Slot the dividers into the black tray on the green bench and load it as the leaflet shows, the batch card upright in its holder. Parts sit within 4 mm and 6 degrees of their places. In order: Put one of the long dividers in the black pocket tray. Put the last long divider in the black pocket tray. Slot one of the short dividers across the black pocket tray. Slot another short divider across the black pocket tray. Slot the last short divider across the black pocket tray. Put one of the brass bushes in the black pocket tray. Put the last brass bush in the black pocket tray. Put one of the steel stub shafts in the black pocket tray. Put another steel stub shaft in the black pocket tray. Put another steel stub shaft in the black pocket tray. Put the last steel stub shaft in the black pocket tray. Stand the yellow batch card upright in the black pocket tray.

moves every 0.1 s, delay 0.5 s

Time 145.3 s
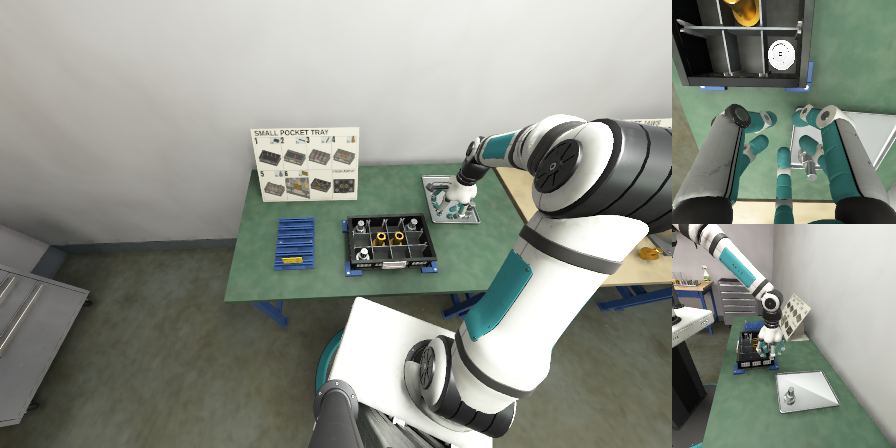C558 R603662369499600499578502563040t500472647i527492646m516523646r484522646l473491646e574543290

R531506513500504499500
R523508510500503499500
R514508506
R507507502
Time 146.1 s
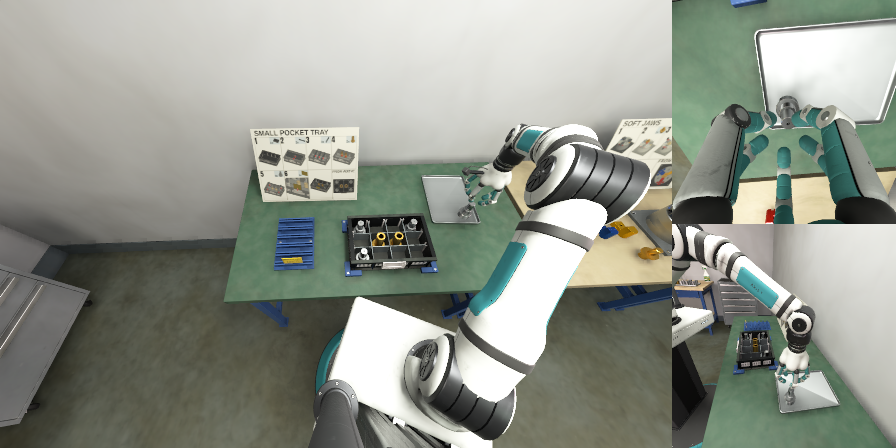C558 R637666385500600499586501551040t500472647i527492646m516523646r484522646l473491646e591562304

hold
hold
hold
R500505499500501500500
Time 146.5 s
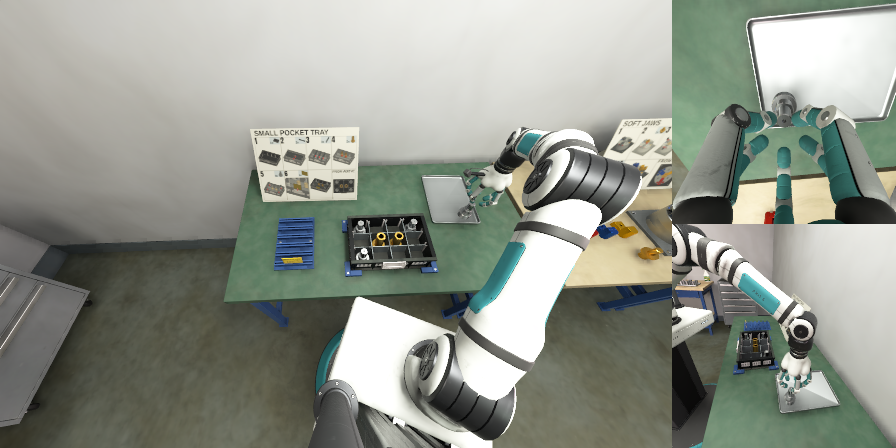C558 R639668386500600500586500551040t500472647i527492646m516523646r484522646l473491646e593564305

R500511499
R500514500
R500516499
R500515499
R500512499
R500508499501500499500
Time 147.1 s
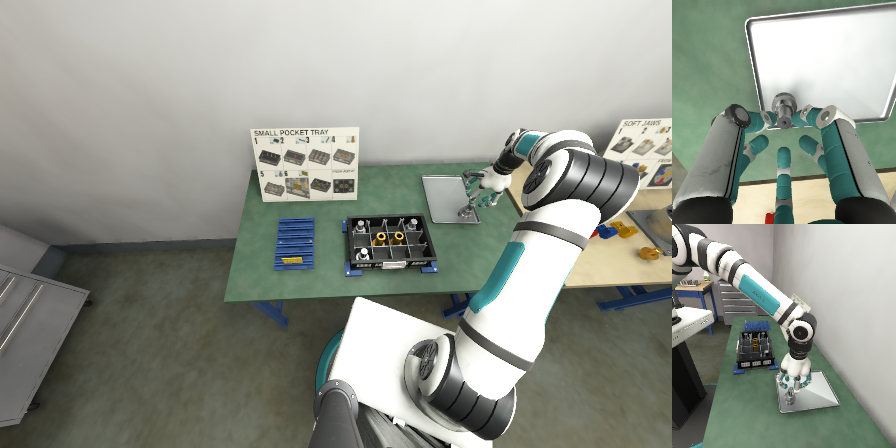C558 R639670386500600500587500550040t500472647i527492646m516523646r484522646l473491646e593565306

R500505498
hold
hold
hold
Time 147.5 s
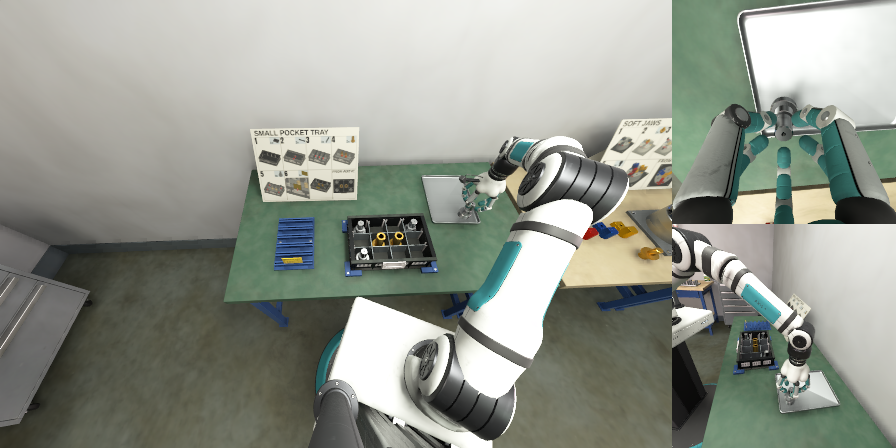C558 R639677386500600500587500550040t500472647i527492646m516523646r484522646l473491646e594568307

Rt500504500i497501500m499498500r502497500l502501500
Rt500507500i494502500m497495500r504495500l505502500
Rt500510500i491503500m495493500r506492500l508503500
Rt500508500i490503500m494491500r506491500l510504500
Rt500505500i495501500m495492500r503496500l509503500
Rt500500499i495501500m497496500l505501500
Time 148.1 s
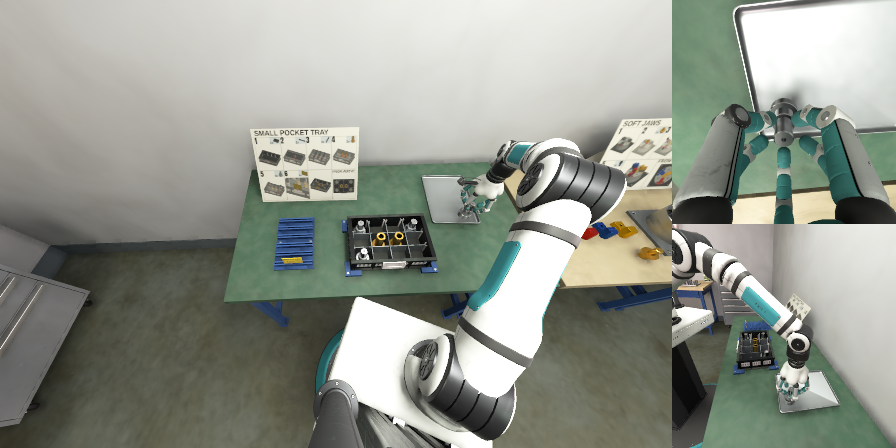C558 R639679386501600500587499550040t500472647i527492646m516523646r484522646l473491646e594568308

Rt500505498i495502498m498497498r504495497l504501498
Rt500512494i486505492m492490492r509487492l512504492
Rt500518490i478507485m487483486r514481485l520507486
Rt500518489i476507484m486481485r515479484l522507485
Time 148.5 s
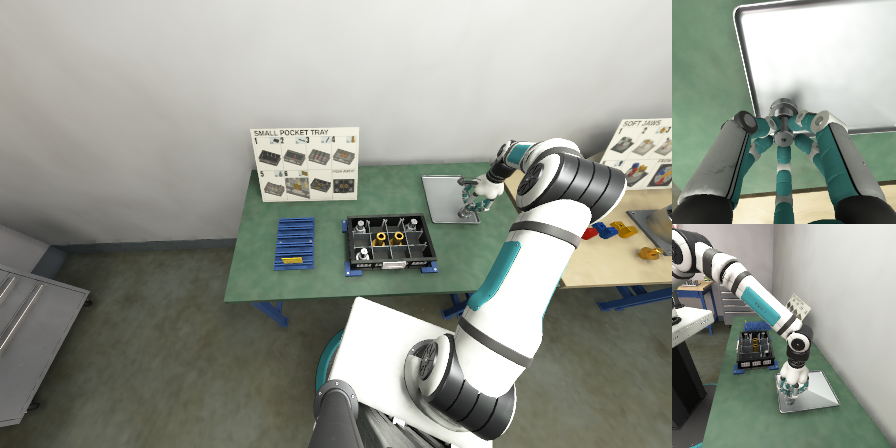C558 R639679386501600500587499550023t500481647i519494647m512516646r489515647l480494647e594568308

hold
Ri477507485
Rt500517490
hold
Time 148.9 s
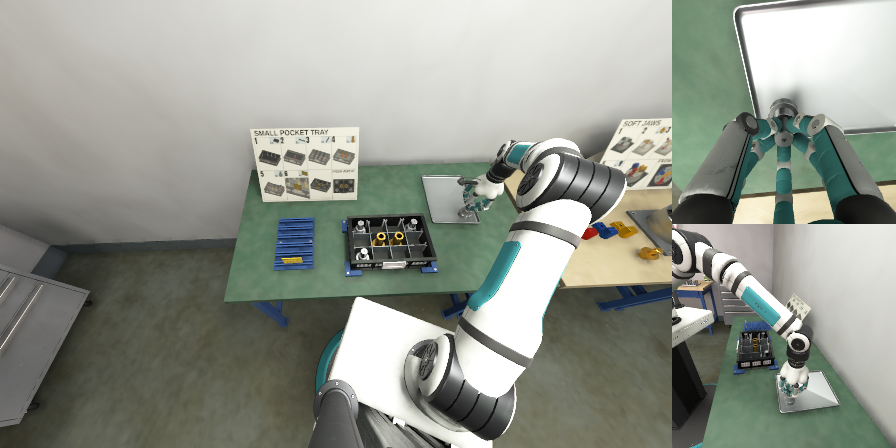C558 R639679386501600500587499550018t500482647i517495647m510514646r490514647l483495646e594568308

hold
R500488499
R500476499
R500460499500500500500
R499448498
R495444495500499501500
R487450489500497501500
R475466479500494500500
R464481470499492500500
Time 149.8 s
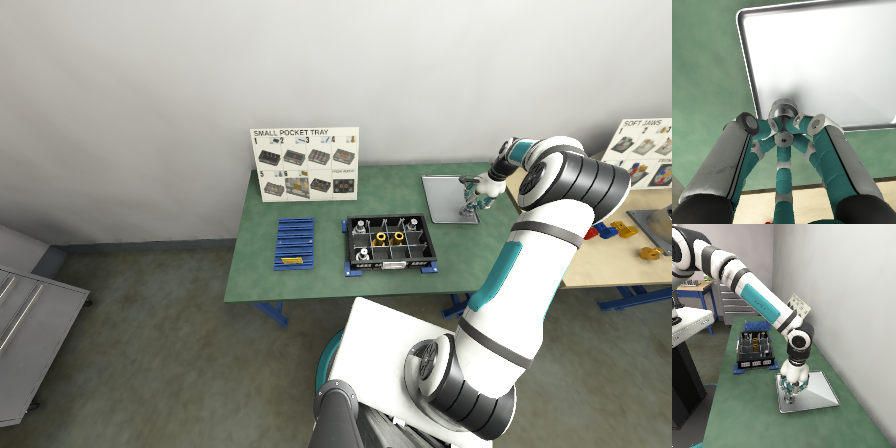C558 R639675386501600500587499550018t500483646i516495646m510514646r490513647l484495646e593566306

R459492466499491500500
R459497465500491501500
R459500465500491501500
R459499465500491500500
